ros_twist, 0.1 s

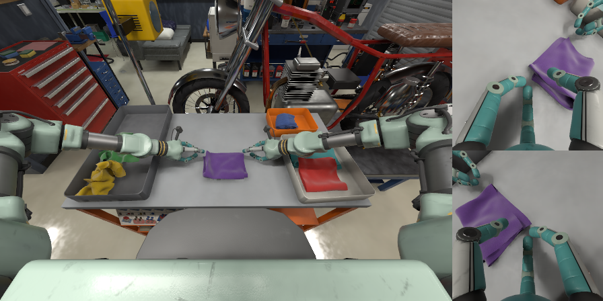R 530 -120 927, 36 67 -65, 34 -74 -58, 29, tips 0 -45 147, 10 6 147, -10 6 146. L 526 142 927, 37 -67 -64, -32 -74 58, 30, tips 0 45 146, 10 -6 147, -11 -6 147. Base. Head 0 52. Camera 102 0 1488, 61 0 -79, 0 -100 0

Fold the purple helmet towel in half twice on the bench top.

right_twist: {linear: {x: 0.000, y: 0.000, z: 0.000}, angular: {x: 0.00, y: 0.00, z: 0.00}}
right_gripper: {position: 0.029}
right_thumb: {thumb_x: 0.000, thumb_y: 0.000, thumb_z: 0.000}
right_index: {index_x: 0.000, index_y: 0.000, index_z: 0.000}
right_middle: {middle_x: 0.000, middle_y: 0.000, middle_z: 0.000}
left_twist: {linear: {x: -0.001, y: -0.010, z: 0.028}, angular: {x: 0.18, y: -0.08, z: -0.35}}
left_gripper: {position: 0.045}
left_thumb: {thumb_x: 0.000, thumb_y: -0.010, thumb_z: -0.010}
left_index: {index_x: 0.110, index_y: -0.070, index_z: -0.010}
left_middle: {middle_x: -0.120, middle_y: -0.070, middle_z: -0.010}
cmd_vel: {linear: {x: 0.000, y: 0.000}, angular: {z: 0.00}}
head: {pan: 0.00, tilt: 0.00}
